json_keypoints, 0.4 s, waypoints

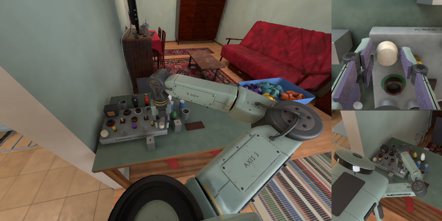R 589 -57 75, 0 0 -100, 0 100 0, 40. Base. Camera 236 -15 530, 69 -13 -71, -18 -98 0
{"arm": {"points": [589.3, -56.9, 194.7, 589.2, -87.3, 74.8, 589.0, -27.3, 74.6]}, "base": [0.0, 0.0, 0.000]}

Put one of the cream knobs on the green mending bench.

{"arm": {"points": [589.4, -57.2, 192.9, 589.5, -79.1, 72.9, 589.4, -36.1, 72.8]}, "base": [-0.2, 0.2, 0.000]}
